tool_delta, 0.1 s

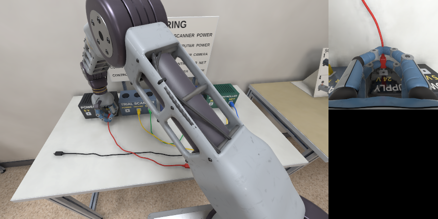R -286 503 480, -1 99 -11, -99 -2 -12, 0, tips 19 -5 146, 18 4 146, -18 12 145, -18 -13 144. Base. Head -7 43. Camera 1392, 0 68 73, 100 0 0

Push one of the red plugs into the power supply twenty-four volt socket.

R492500498500500500500t500532477i500459467m500461473r500539474 B500500500 E500500
